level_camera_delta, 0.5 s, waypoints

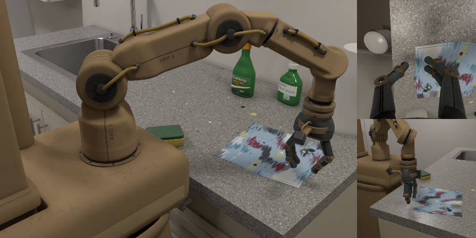R 275 452 655, -2 100 2, -81 -3 59, 28, tips 0 -22 122, 10 21 123, -10 21 123. Camera 505, 0 46 89, 100 0 0

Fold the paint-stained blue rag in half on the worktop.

R490538502500502500501t500500500i500500500m500500500
